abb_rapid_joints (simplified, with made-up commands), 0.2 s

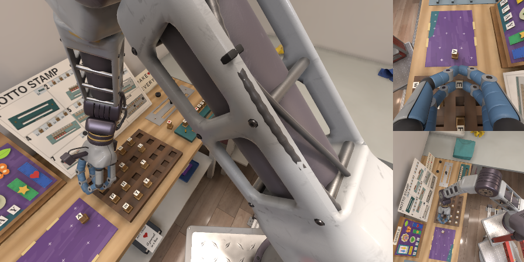R joints -53 42 109 51 47 -50, 469 493 62, -50 28 -82, 49 87 0, 0, tips 18 -4 146, 18 6 146, -18 13 147, -18 -11 146. Torso joints 430. Base. Head 2 52. Camera 278 193 578, 61 2 -79, 4 -100 0
MoveAbsJ [-52.8,42.4,109.0,50.7,46.8,-49.7], v10, fine, tool0;
g_MoveTo 0.0;
Set_thumb [18.4,-4.1,145.6];
Set_index [18.4,6.0,145.9];
Set_middle [-18.4,13.1,146.5];
Set_ring [-18.4,-10.9,146.4];
Set_torso [430.0];
Set_base [0.0,0.0,0.0];
Set_head [2.3,52.1];

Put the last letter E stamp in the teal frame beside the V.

MoveAbsJ [-50.4,38.9,109.7,47.4,49.7,-47.8], v200, fine, tool0;
Set_thumb [18.4,10.3,138.0];
Set_index [18.4,-16.6,133.2];
Set_middle [-18.4,-12.9,134.3];
Set_ring [-18.4,14.6,133.4];
Set_head [2.4,52.1];
